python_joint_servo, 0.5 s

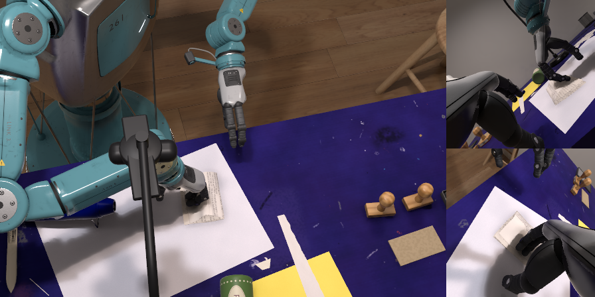R joints 58 60 -65 124 56 -73 22, 415 -230 781, -22 -22 -95, 75 59 -31, 50, tips 15 15 124, 21 79 126, 4 79 125. L joints 51 34 -79 120 -10 -36 58, 446 -45 814, 37 -44 -82, -53 63 -57, 79, tips 15 0 124, 21 -94 126, 4 -93 125. Torso joints 226. Camera 720 -727 2065, -19 45 -88, 87 50 7
right.servo_j([1.005, 1.042, -1.135, 2.170, 0.974, -1.273, 0.387])
right.gripper.move(0.050)
right.move_thumb(0.015, 0.015, 0.124)
right.move_index(0.021, 0.079, 0.126)
right.move_middle(0.004, 0.079, 0.125)
left.servo_j([0.882, 0.599, -1.383, 2.090, -0.171, -0.633, 1.017])
left.gripper.move(0.079)
left.move_thumb(0.015, 0.000, 0.124)
left.move_index(0.021, -0.094, 0.126)
left.move_middle(0.004, -0.093, 0.125)
torso.move(0.226)

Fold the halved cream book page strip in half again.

right.servo_j([1.001, 1.046, -1.134, 2.175, 0.973, -1.273, 0.389])
right.move_index(0.022, 0.079, 0.126)
right.move_middle(0.004, 0.080, 0.126)
